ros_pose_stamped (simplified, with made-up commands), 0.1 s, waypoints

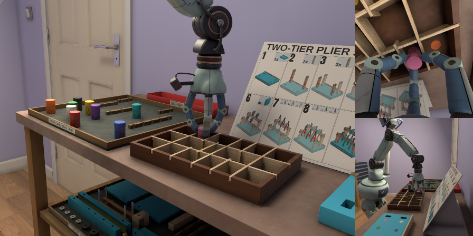R 520 -90 54, 0 0 -100, 50 87 0, 28, tips 0 -23 146, 21 11 146, -17 10 146. Base. Camera 84 -712 280, 48 84 -26, 87 -49 4
pose: {position: {x: 0.5198, y: -0.0904, z: 0.0541}, orientation: {x: -0.259, y: -0.966, z: 0.000, w: 0.001}}
gripper: {position: 0.0283}
thumb: {thumb_x: 0.0000, thumb_y: -0.0225, thumb_z: 0.1462}
index: {index_x: 0.0208, index_y: 0.0114, index_z: 0.1462}
middle: {middle_x: -0.0174, middle_y: 0.0102, middle_z: 0.1464}
base: {forward: 0.0000, left: 0.0000, turn_left: 0.000}

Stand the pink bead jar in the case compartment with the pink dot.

pose: {position: {x: 0.5197, y: -0.0904, z: 0.0537}, orientation: {x: -0.252, y: -0.968, z: -0.002, w: 0.001}}
gripper: {position: 0.0426}
thumb: {thumb_x: 0.0000, thumb_y: -0.0289, thumb_z: 0.1463}
index: {index_x: 0.0263, index_y: 0.0144, index_z: 0.1462}
middle: {middle_x: -0.0255, middle_y: 0.0142, middle_z: 0.1464}
base: {forward: 0.0000, left: 0.0004, turn_left: 0.000}
